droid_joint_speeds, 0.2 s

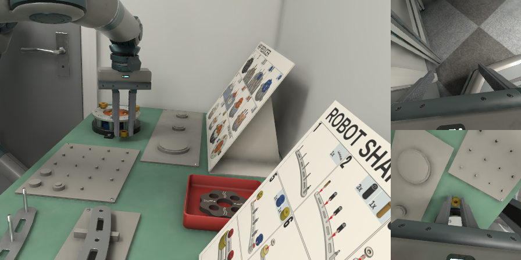R joints 103 14 -106 107 -82 74 -20, 523 9 879, 0 0 -100, -94 -34 0, 24. L joints -26 5 -11 83 0 -30 1, 287 191 298, 44 -10 -89, -20 -98 1, 128. Torso joints 626. Camera 728 -851 1218, -2 94 -35, 100 5 8

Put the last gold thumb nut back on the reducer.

[0.12, 0.02, 0.16, -0.02, 0.16, 0.16, -0.52, 1.00, 0.00, 0.00, 0.00, 0.00, 0.00, 0.00, 0.00, 0.00, 0.000]
